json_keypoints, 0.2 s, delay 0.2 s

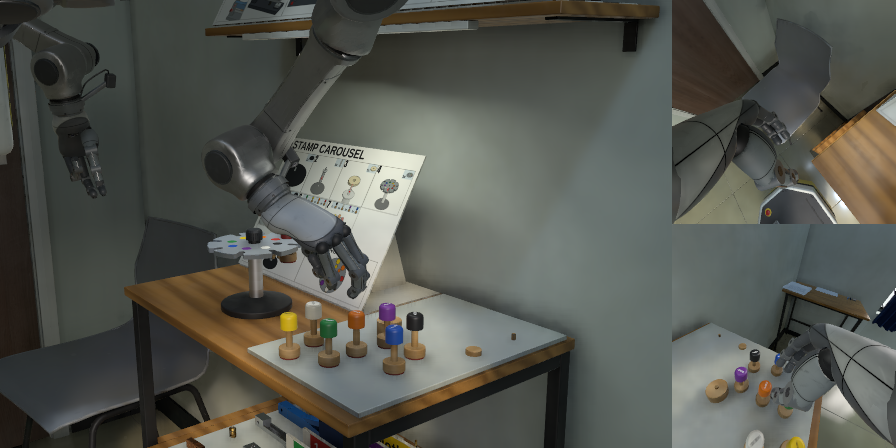R 510 -251 924, 38 -2 -92, 10 -99 6, 32, tips 15 27 134, 26 75 136, 7 75 136, -11 43 72. L 392 375 1000, 9 -50 -86, -20 -86 47, 49, tips 13 -18 134, 26 -84 136, 7 -84 136, -11 -43 72. Base. Camera -112 -1048 1238, 59 77 -22, 79 -61 -1
{"right": {"points": [463.8, -248.9, 1035.0, 507.4, -224.8, 922.7, 512.5, -276.9, 925.7], "thumb": [14.6, 26.5, 134.0], "index": [25.8, 75.4, 135.7], "middle": [7.2, 75.0, 135.6], "ring": [-10.6, 43.3, 71.5]}, "left": {"points": [382.0, 434.5, 1103.2, 385.5, 345.2, 1015.9, 399.0, 404.5, 983.1], "thumb": [13.3, -18.4, 134.3], "index": [25.6, -83.8, 135.6], "middle": [6.6, -83.6, 135.6], "ring": [-10.8, -43.4, 71.7]}, "base": [0.0, 0.0, 0.000]}

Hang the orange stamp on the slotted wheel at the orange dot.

{"right": {"points": [478.6, -250.9, 999.0, 521.8, -222.1, 886.4, 527.7, -283.7, 890.0], "thumb": [13.6, 21.5, 134.0], "index": [25.8, 80.3, 135.7], "middle": [7.2, 80.0, 135.6], "ring": [-10.6, 43.0, 70.9]}, "left": {"points": [382.0, 434.1, 1103.3, 385.5, 344.9, 1016.0, 399.0, 404.1, 983.3], "thumb": [13.2, -18.5, 134.1], "index": [26.1, -83.8, 135.3], "middle": [6.6, -83.7, 135.6], "ring": [-10.9, -43.8, 71.5]}, "base": [0.0, 0.1, 0.000]}
